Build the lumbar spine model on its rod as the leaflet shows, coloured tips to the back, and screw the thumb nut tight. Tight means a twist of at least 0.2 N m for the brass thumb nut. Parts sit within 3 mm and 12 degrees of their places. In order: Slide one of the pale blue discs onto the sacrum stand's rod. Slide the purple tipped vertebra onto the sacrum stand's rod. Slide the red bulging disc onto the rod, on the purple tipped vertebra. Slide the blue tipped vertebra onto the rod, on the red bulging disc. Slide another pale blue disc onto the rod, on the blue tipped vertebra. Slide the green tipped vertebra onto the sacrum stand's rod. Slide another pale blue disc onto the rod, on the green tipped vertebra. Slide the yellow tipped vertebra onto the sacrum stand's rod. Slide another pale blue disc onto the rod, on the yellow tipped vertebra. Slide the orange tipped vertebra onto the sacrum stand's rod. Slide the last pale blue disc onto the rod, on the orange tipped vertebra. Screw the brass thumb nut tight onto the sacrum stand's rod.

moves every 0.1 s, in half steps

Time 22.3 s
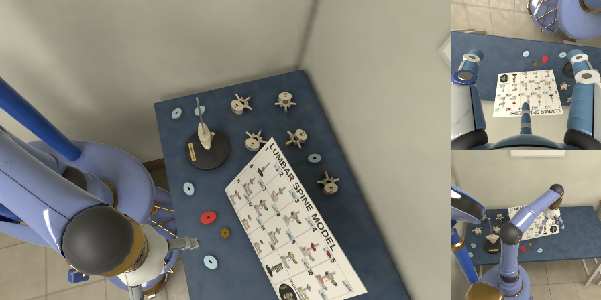C566 R465648262500600505516495599142t500418647i571541647m429541647e397595307

hold
R500494500
R500482500e500482500
R500466500e500464500
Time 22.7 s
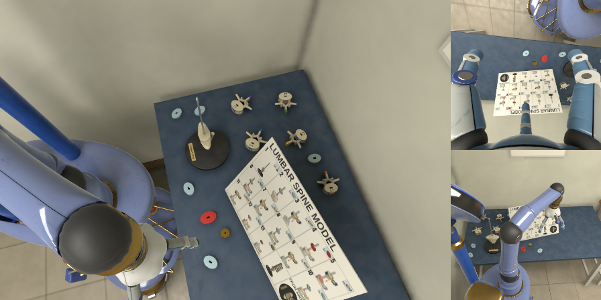C566 R465645262500600505516495599142t500418647i571541647m429541647e397594307

R500454500e500456500
R500450500e502458500
R500452500e502460500
R500458500e500460500
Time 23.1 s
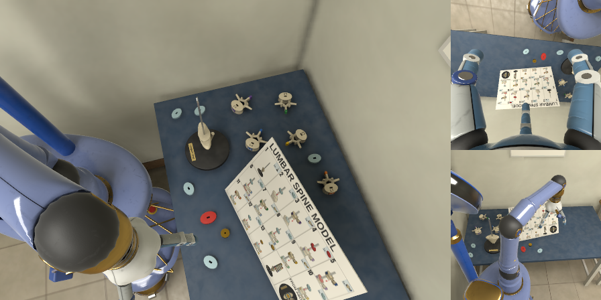C566 R465634262500600505516495599142t500418647i571541647m429541647e397584307

R500460500e500460500
R500462500e500460500
R500472500e498460500
R500488500e498474500
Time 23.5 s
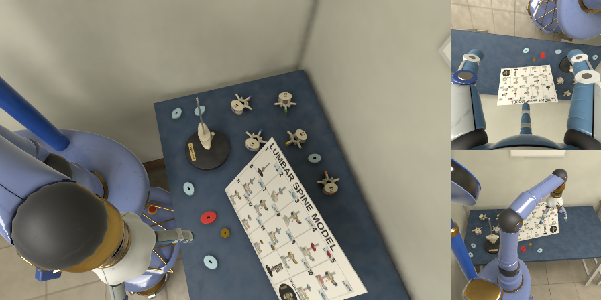C566 R465627262500600505516495599142t500418647i571541647m429541647e397575307

hold
hold
hold
hold
B500500501
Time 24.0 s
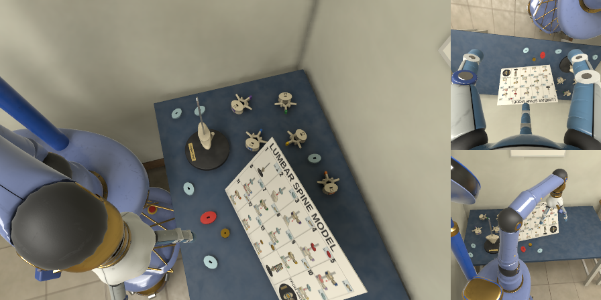C566 R465627262500600505516495599142t500418647i571541647m429541647e397574307

B499499509
B497497522
B494496538
B492494551
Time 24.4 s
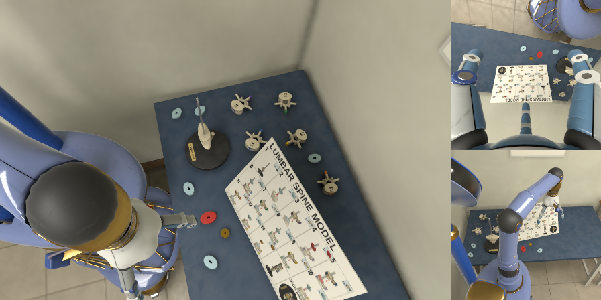C566 R467627268499600505507495600142t500418647i571541647m429541647e395574307

B492493560
B491492567
B490492569
B490492567
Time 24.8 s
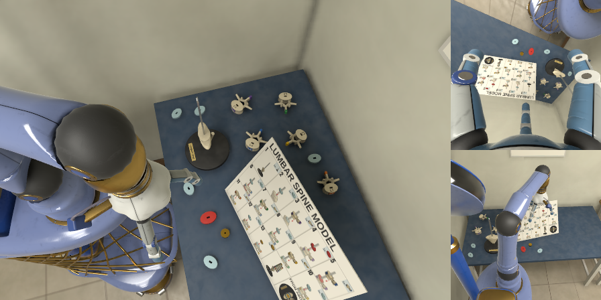C566 R469627284498600504487495599142t500418647i571541647m429541647e392574308

B492493559
B494494548
B495495536
B497498520
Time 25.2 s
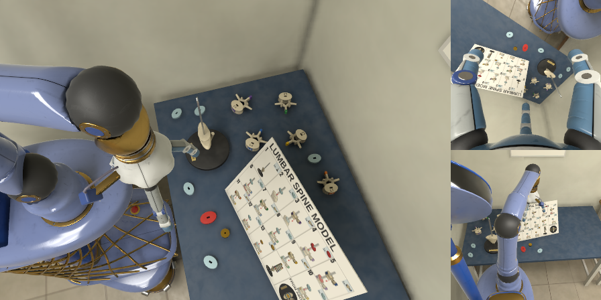C566 R470627294498600504474495597142t500418647i571541647m429541647e389574307

hold
hold
hold
hold
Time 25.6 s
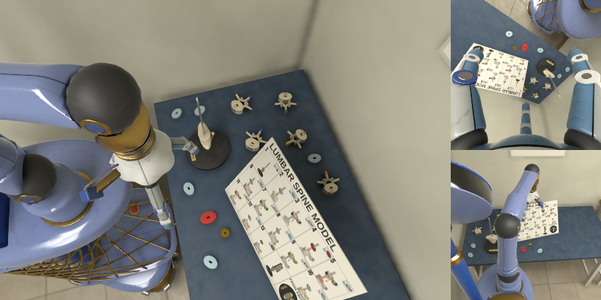C566 R470627295498600504474495596142t500418647i571541647m429541647e389574308

hold
hold
hold
R500484500
R500470500
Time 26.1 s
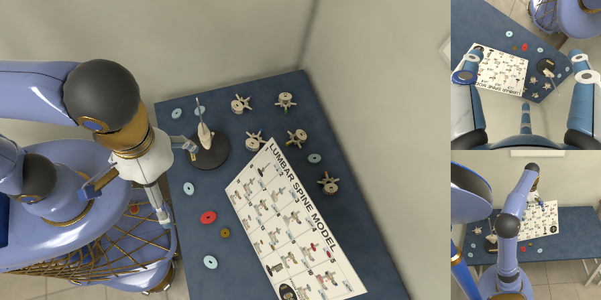C566 R470625295498600504474495596142t500418647i571541647m429541647e389574308

R501476498500502500500
R504494493500506500500
R507526488500510500500
R508558484500512500500t500503500i498499500m502499500
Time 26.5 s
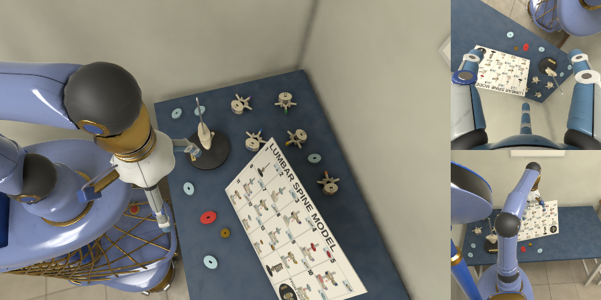C566 R471627293498600504479495598142t500418647i571541647m429541647e391574308

R509586479500516500500t500508500i493496500m507496500
R511604477500520500500t500512500i490494500m510494500
R512614474500522500500t500510500i491495500m509495500
R514618472500522498500t500508500i491495500m509495500
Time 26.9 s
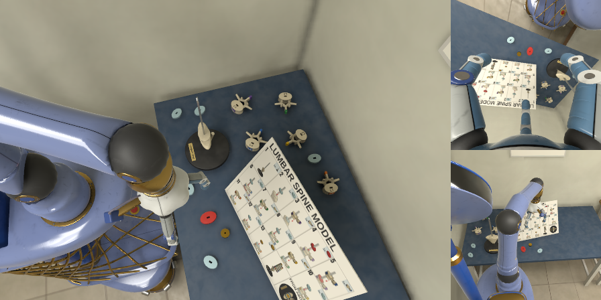C566 R473650287498600505494495600122t500431647i560534647m440534647e394575308

R515618470500524498500t500506500i491495500m509495500
R515620470500524498500t500505500i491495500m509495500
R513620470500524498500t500506500i491495500m509495500
R513618470498524499500t500507500i491495500m509495500
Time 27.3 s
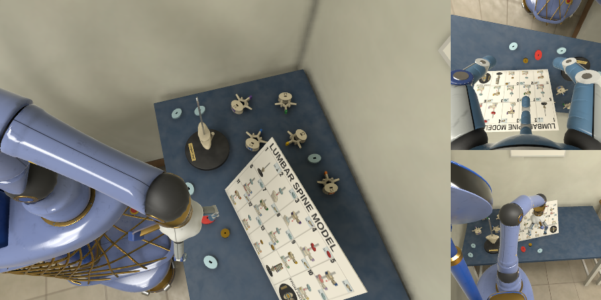C566 R476677281499600505512495599100t500439647i549528647m451528647e406577308

R513618470498524499500t500507500i491494500m509494500
R514620472500526498500t500508500i490494500m510494500
R516620472500526498500t500508500i490494500m510494500
R516620472500526498500t500508500i490494500m510494500
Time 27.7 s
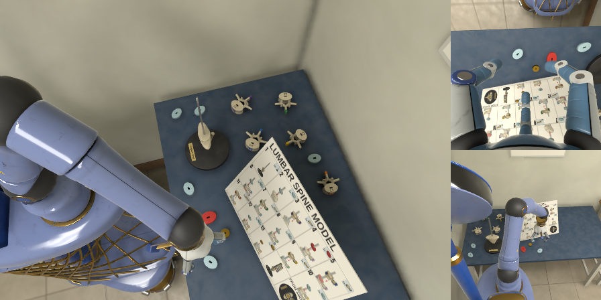C566 R479703274499600505531495595075t500449647i537521647m463521647e424584307

R518620471499526496500t500508500i495498500m505497500
R518618471499524496500t500510500i495498500m505498500
R514606474498522499500i499499499m501499499e573564477
R511590479500518498500t500508498i487492496m513493496e559558480
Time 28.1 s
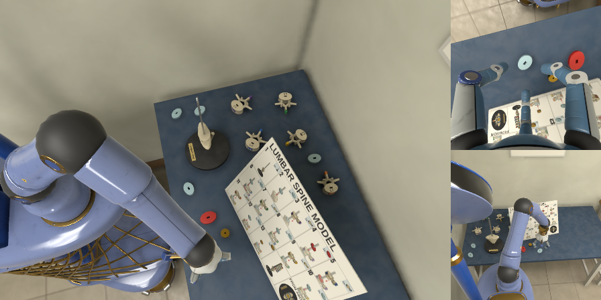C566 R482728269500600505547496588060t500459647i532518647m468518647e442597301

R507566486500512498500t500502500i499499500m501499500e539542481
R504542493500506498500t500505499i496498499m504498499
R501520498t500502500i505503501m495503501
R500504500500502498500t500502500
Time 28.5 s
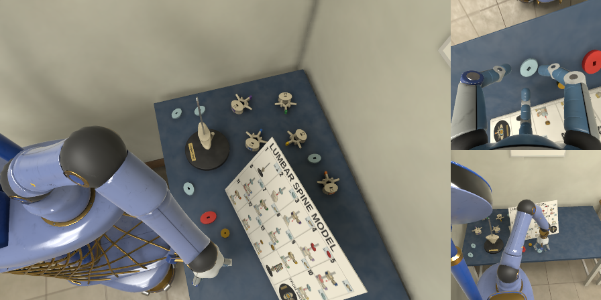C566 R482736267501600505551495586053t500464646i529517646m471517646e448604298

hold
hold
hold
R500502500
R500506502500504500500
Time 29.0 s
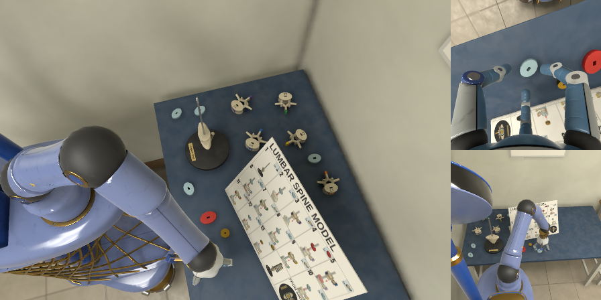C566 R482736267501600505552495585056t500464646i531518646m469518646e448604298

R501510504500506500500
R500510502500506500500
R500510502500506500500
R500510502500506500500
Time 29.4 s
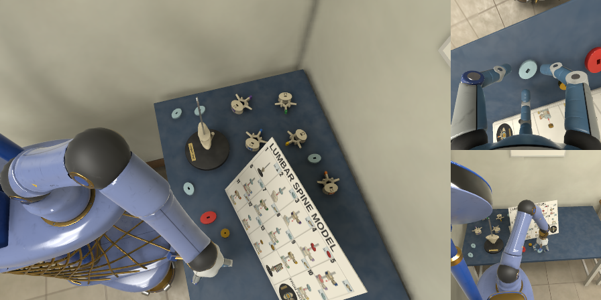C566 R482738268502600505556495583056t500464646i531518646m469518646e449605298

R500510502500504500500
R500510502500504500500
R499510502500506500500
R499510502
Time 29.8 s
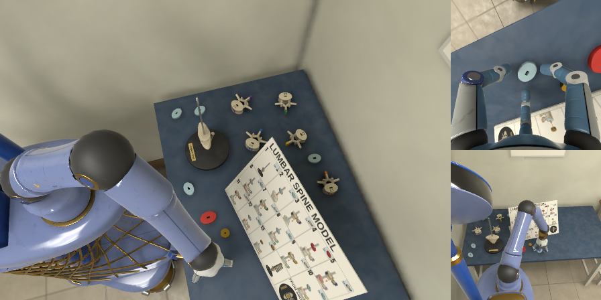C566 R482740268502600505559495581056t500464646i531518646m469518646e451607298

R500510502500502500500
R500510502
R500510500
R500510500
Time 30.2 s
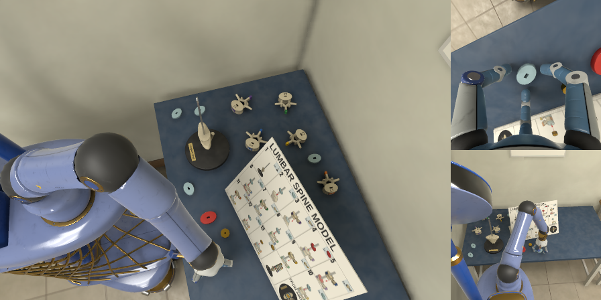C566 R482743268502600505559495580056t500464646i531518646m469518646e452608297

R500512500
R500510500
R500510500
R500510500
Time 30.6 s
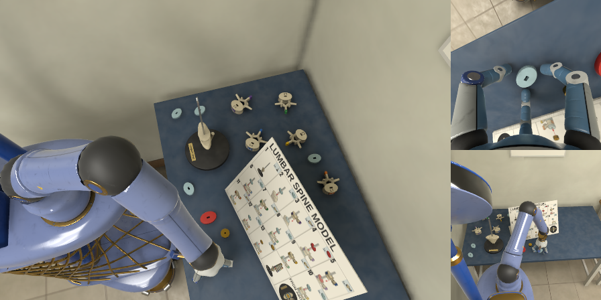C566 R482745268502600505559495580056t500464646i531518646m469518646e453610296

R500500500m500500501
Ri500500501
hold
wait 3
Rt500502500i498499500m502499500
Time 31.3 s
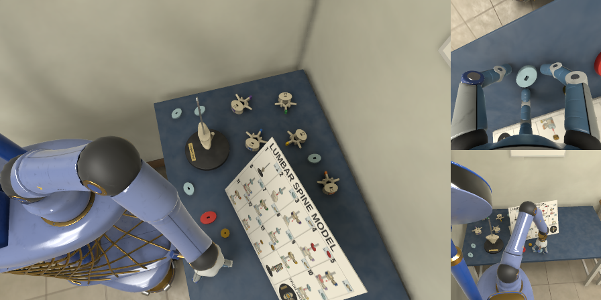C566 R482745268502600505559495580056t500464646i531518647m469518647e453610296

Rt500507500i493496500m507496500
Rt500511500i490494500m510494500
Rt500511500i490494500m510494500
Rt500501499i498498499m502499499
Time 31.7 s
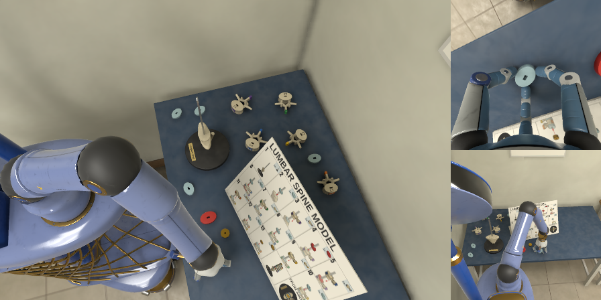C566 R483744268502600505559495580037t500475647i523514647m477513647e453610296

Rt500504499i494496498m506496498
Rt500507497i490494496m510494496
Rt500509497i489494496m511494496
Rm509494496
Ri491495496
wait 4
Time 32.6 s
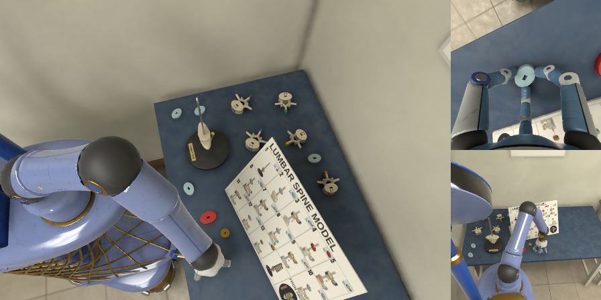C566 R482745268502600505559495580034t500475646i522512646m478512646e453610296

R498482500
R499460502500502500500
R500438516500506500500
R502420534500508500500
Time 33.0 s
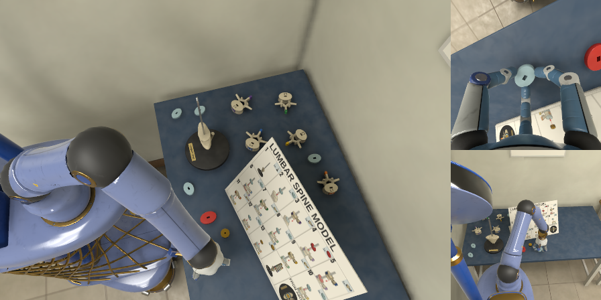C566 R482737270502600505561495579034t500475646i522512646m478512646e449604300

R503410557500514500500
R505410573500518502500
R504412585500520502500
R505416591500522502500i492494496
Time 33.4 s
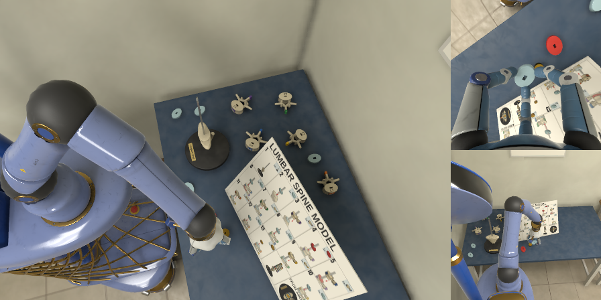C566 R483717285503600504570495571034t500475646i521512646m478512646e437592314

R504418594500522502500
R506416593500522502500e438468550
R504414594500522502500e438472541
R504414594500522502500
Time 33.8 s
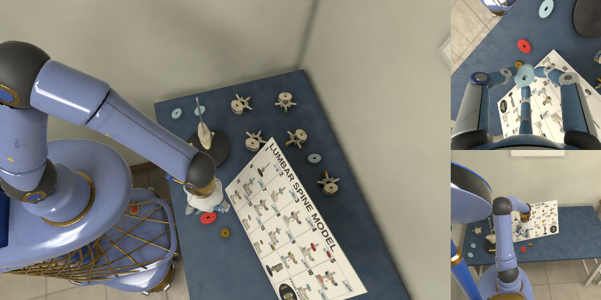C566 R484699305504600504581495558034t500475646i522512646m479512646e422584324

R506416595500522500500i492494497m508493497
R504418594500522500500
R504418596500522502500
R504420596500522502500
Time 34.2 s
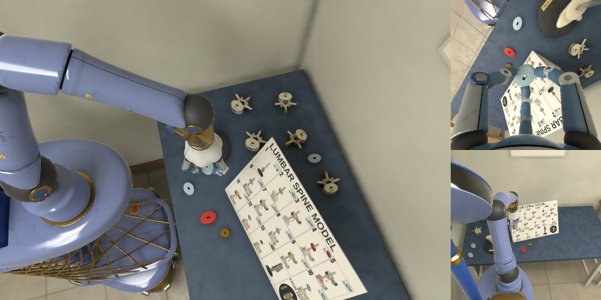C566 R484680326504600503590495544034t500475646i522512646m478512646e412581327

R505422598502520501500
R503422598502520501500
R501424598500520500500
R501430598500520500500
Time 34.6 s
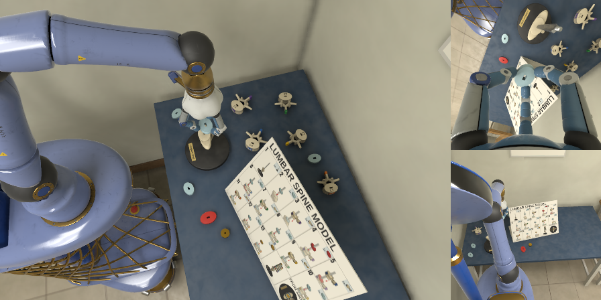C566 R484663347505600502595495530034t500475646i522512646m478512646e408580330

R496442589502518501500
R497460575502514501500
R498482552500510500500
R498500533500506500500
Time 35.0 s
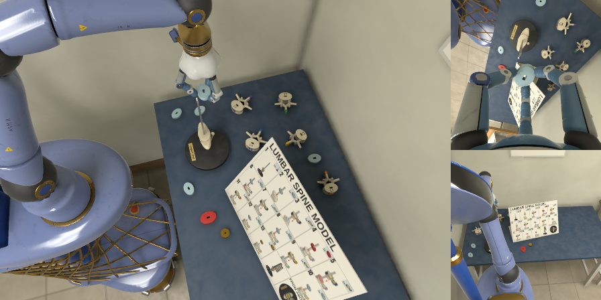C566 R484654364505600502598495519034t500475646i522512646m478512646e409582336

hold
R501500504
hold
R500500500
hold
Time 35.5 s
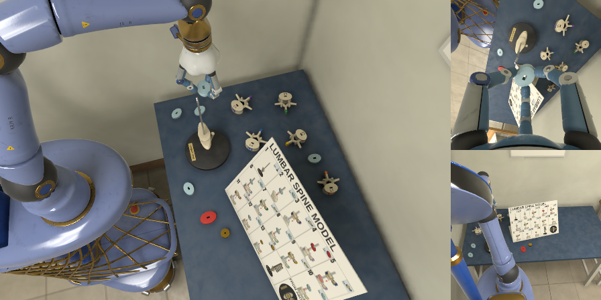C566 R484654366505600502598495518034t500475646i522512646m478512646e409583337

hold
Rm508492496
hold
hold
R498500499
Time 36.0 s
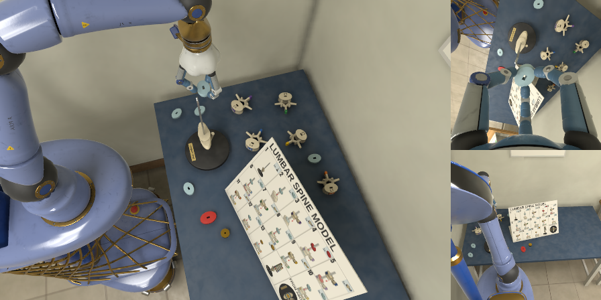C566 R484654366505600502598495518034t500474646i522512646m478511646e409583337

R494504499500502500500
R491506498
R491504498
R491504498
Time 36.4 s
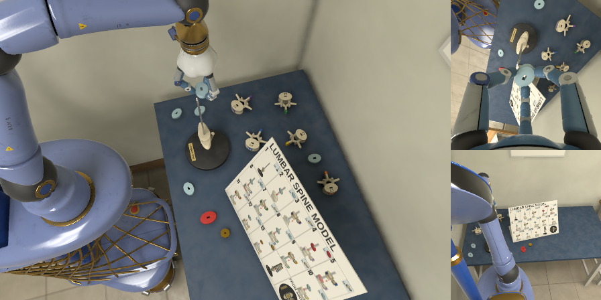C566 R482655365505600502598495517034t500474646i521512646m478511646e408582336

R489506498500502500500
R489506498i493494497m508493496
R491504498
R491506498500502500500
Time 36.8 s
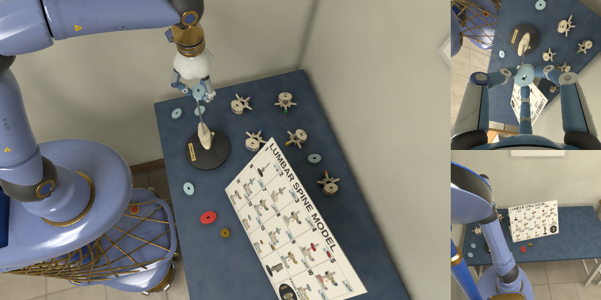C566 R480657365505600502599495516034t500474646i522512646m478511646e407581335

R491508498
R493508497
R496508499
R498510499
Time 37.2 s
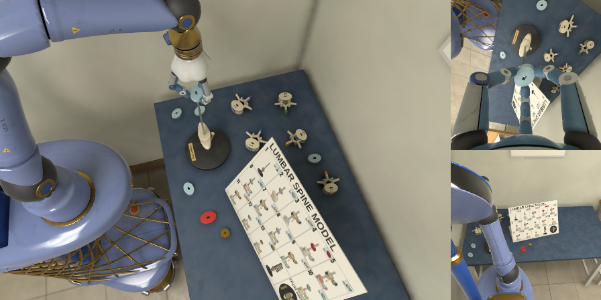C566 R478659365505600502599495515034t500474646i522512646m478511646e406581334

R500510500e498502509
R500510500
R500512500
R500512498
